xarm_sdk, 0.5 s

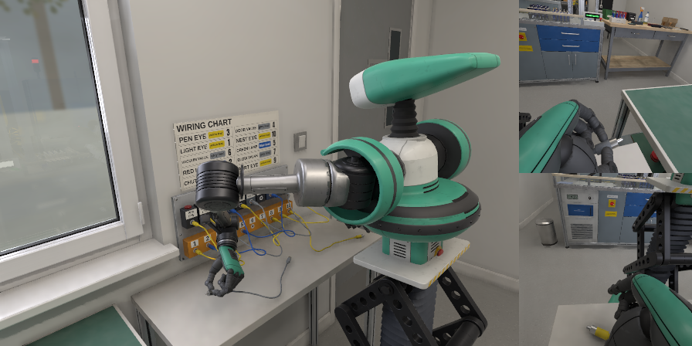R 341 -318 62, -19 -49 -85, -94 35 0, 71, tips 15 -12 123, 15 104 124, 6 44 74, -10 40 66, -21 39 60. L 305 436 117, -4 68 -73, 100 5 0, 2, tips 18 -34 106, 18 -57 108, 7 -45 63, -10 -43 56, -22 -42 51. Base. Camera -371 810 666, 74 -61 -27, -65 -76 -5
right.set_servo_cartesian([340.6, -318.3, 61.5, 179.8, -31.9, -110.5])
right.set_gripper_position(625)
right.move_thumb(15.0, -11.9, 123.1)
right.move_index(15.2, 103.8, 124.3)
right.move_middle(5.9, 43.6, 74.1)
right.move_ring(-9.8, 40.4, 65.9)
right.move_little(-21.4, 39.2, 59.7)
left.set_servo_cartesian([304.8, 436.0, 117.5, -179.9, -42.9, 92.8])
left.set_gripper_position(15)
left.move_thumb(18.1, -34.0, 106.1)
left.move_index(18.4, -56.8, 108.2)
left.move_middle(6.7, -44.5, 63.3)
left.move_ring(-10.4, -42.8, 56.2)
left.move_little(-21.8, -41.6, 51.0)
base.move(0.0, 0.0, 0.0)

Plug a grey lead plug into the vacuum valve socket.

right.set_servo_cartesian([340.5, -318.4, 61.7, 179.8, -31.9, -110.5])
right.set_gripper_position(626)
right.move_thumb(15.0, -12.0, 123.4)
right.move_index(15.2, 105.8, 123.3)
right.move_middle(5.9, 43.7, 74.0)
right.move_ring(-9.8, 40.5, 65.9)
right.move_little(-21.2, 39.3, 59.7)
left.set_servo_cartesian([304.0, 464.5, 118.8, -179.9, -42.1, 91.9])
left.set_gripper_position(0)
left.move_thumb(18.2, -36.9, 104.3)
left.move_index(18.6, -52.8, 106.0)
left.move_middle(6.7, -44.5, 63.4)
left.move_ring(-10.4, -42.9, 55.8)
left.move_little(-22.0, -41.7, 51.6)
